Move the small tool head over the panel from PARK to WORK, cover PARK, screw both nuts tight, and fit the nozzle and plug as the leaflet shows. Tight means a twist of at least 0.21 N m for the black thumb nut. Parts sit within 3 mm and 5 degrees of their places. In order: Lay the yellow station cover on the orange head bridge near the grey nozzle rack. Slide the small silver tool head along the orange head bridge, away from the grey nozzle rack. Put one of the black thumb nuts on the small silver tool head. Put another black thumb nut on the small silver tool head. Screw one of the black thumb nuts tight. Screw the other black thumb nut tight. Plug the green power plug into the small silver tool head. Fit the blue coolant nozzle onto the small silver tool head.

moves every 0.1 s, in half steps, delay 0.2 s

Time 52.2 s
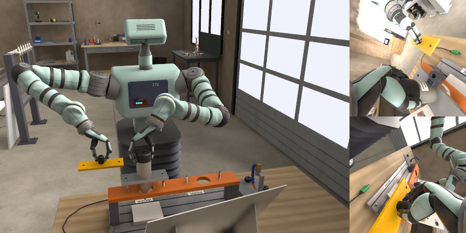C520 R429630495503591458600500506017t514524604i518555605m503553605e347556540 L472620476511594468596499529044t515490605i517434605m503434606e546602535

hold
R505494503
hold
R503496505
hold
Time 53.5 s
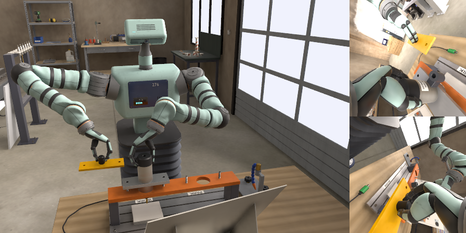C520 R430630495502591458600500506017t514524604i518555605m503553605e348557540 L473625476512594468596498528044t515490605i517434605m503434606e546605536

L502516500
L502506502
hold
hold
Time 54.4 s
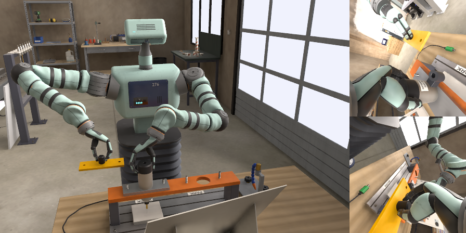C520 R430630495502591458600500506017t514524604i518555605m503553605e348557539 L473630476511594468596498528047t515492605i517433605m502433606e546608537

Lt501501500i500497500m500497500
Lt500507499i501492500m501493500
Lt499508499i501488500m501488500
Lt498508500i501487500m501488500
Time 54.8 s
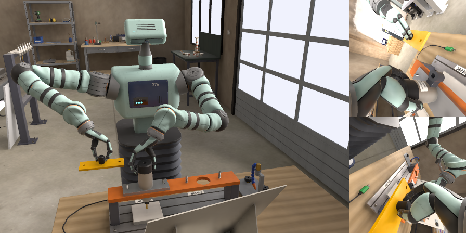C520 R430630495502591458600500506017t514524604i518555605m503553605e348557539 L473631476512594468596497528054t515495605i517429605m502429606e546608537

Lt498504500i500493500m500493499
Lt499501500i500499499m500499499
Li500503500
Lt500499500i500503500
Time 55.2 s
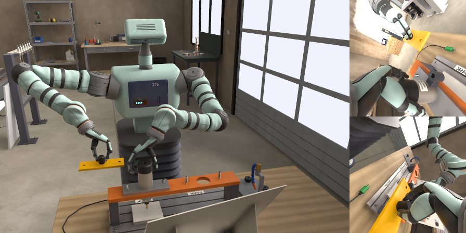C520 R430630495502591458600500506017t514524604i518555605m503553605e348557539 L473631476512594468596497528070t513502604i518419605m503420605e546608537

hold
L502482502
L502458502
L509438506500498500500
L519424508500494502500
R515496507 L542438515501484504500
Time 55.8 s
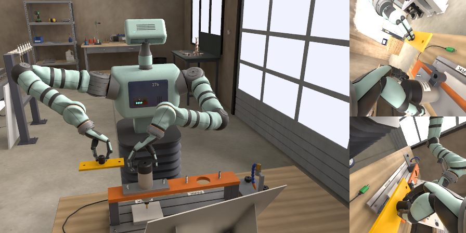C520 R430630495502591458600500506017t514524604i518555605m503553605e348557539 L473625476512594468596497528069t513501604i518420605m503420605e547603536

R538496512 L569472523503472507500
R564496516 L588496527503466507500
R586498520 L596506529505464507500
R595500524 L594506528505464507500e568514545
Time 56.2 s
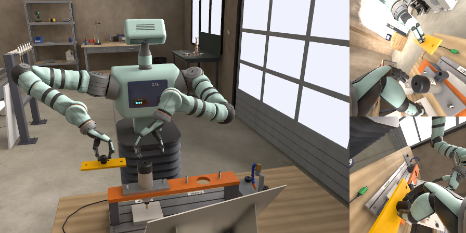C520 R435630496502591458600500506017t514524604i518555605m503553605e351558533 L484615479513595470591501542069t513501604i518420605m503420605e559600540

R599498525 L592504528505462507500
R599498525500498498500 L590506527505462507500
R601498527e591522427 L592506530503464507500
R601498527e600516435 L592504530503464507500
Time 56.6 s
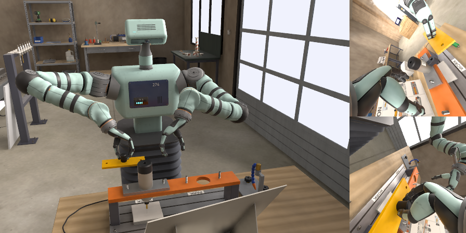C520 R456631501502591458600501506017t514524604i518555605m503553605e366563517 L504617486515596477575504566069t513501604i518420605m503420605e573602551

R601498525 L592504528505464507500
R599500523 L592506528504464509500
R599498523 L592502528505462507500
R597498523 L590504529505462507500e537490567
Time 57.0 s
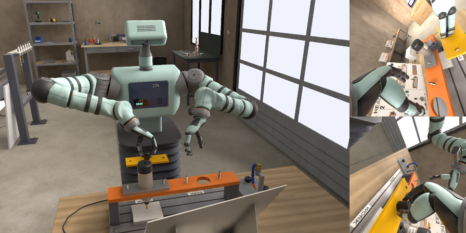C520 R478632506503591459600500507017t514524604i518555605m503553605e389567505 L524619492514597483554507584069t513501604i518420605m503420605e586602564

R597498516 L588504529503464507500
R593498503 L588504529503464507500
R587500484500498498500 L588506527505464507500
R577498465 L589504525505464507500
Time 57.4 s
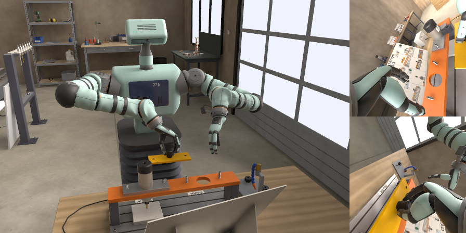C520 R502632510502591459600500507017t514524604i518555605m503553605e412569501 L547620499511599489525508596069t513501604i518420605m503420605e594598580

R566496451 L586504526505464507500
R556494440 L586504528503464505500e517478557
R549494435498500498500 L588502529503464505500e512480552
R542496437 L588502527503464507500
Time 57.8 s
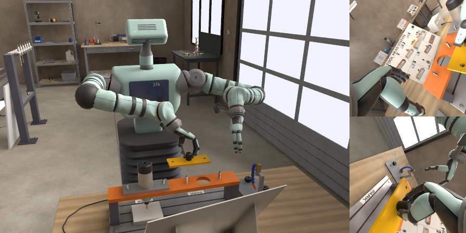C520 R517632502503591459600500507017t514524604i518555605m503553605e425570503 L564622504508600494501506600069t513501604i518420605m503420605e599593594

R534494446 L588502527503464507500
R520494461 L586512528505464507500
R506494481 L580528527505466507500
L563548521503472505500
